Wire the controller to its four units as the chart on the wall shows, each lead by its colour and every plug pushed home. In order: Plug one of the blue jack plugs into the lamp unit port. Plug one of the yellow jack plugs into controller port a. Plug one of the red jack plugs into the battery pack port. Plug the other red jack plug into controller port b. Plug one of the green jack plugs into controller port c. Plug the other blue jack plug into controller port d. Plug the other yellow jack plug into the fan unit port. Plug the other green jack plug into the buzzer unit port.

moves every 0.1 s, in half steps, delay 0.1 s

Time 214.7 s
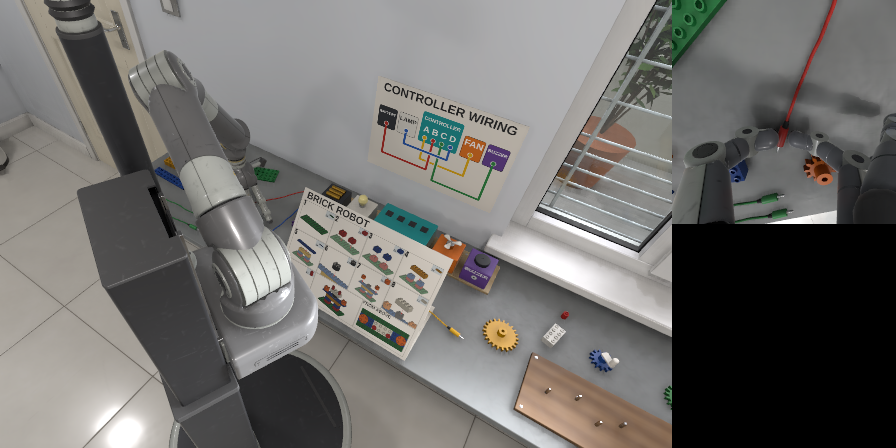C547 R433745497499600499559500419010t500482658i530625657m500514660r470625656e423602433

R502468501t500504500m500495500
R500466500t500504500m500495500
R499468497t500505500m500496500
R500476500
Rt500505499
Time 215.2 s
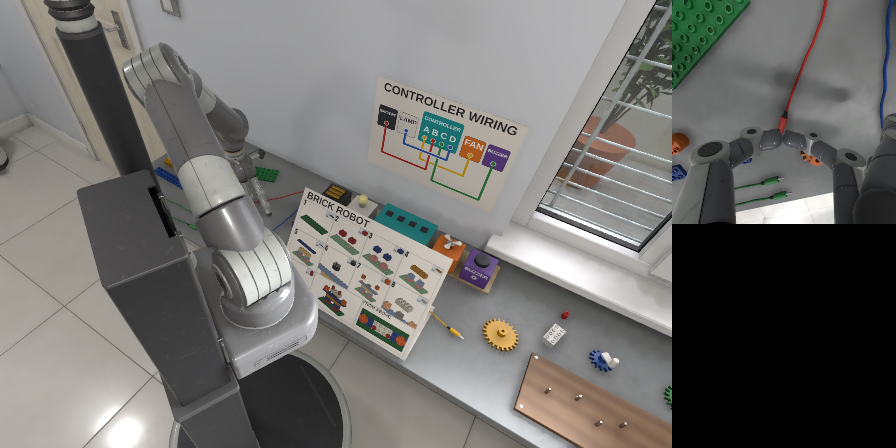C547 R433737497499600499559500419000t500487659i530625657m500508661r470625656e424597429

Rt500506496i500497503m500489494r500497503
Rt500512491i500493506m500479486r500493506
Rt500516488i500493506m500473480r500493506
Rt500513490m500477483
Rt500503496i500501499m500492492r500501499
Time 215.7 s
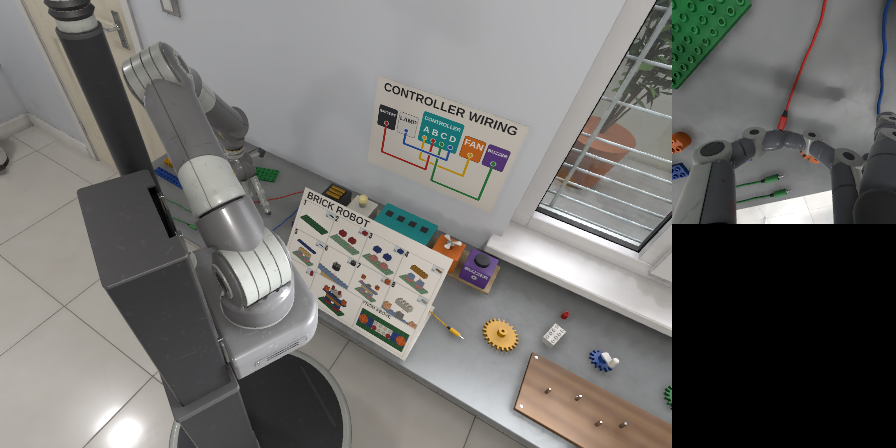C547 R433736497499600499559500419000t500490657i530618663m500506660r470619662e424597429

Rt500491500i500505495m500509499r500505496
Rt500486502i500507494m500516501r500506495
Rt500488502
Rt500492501
Rr500501499
hold
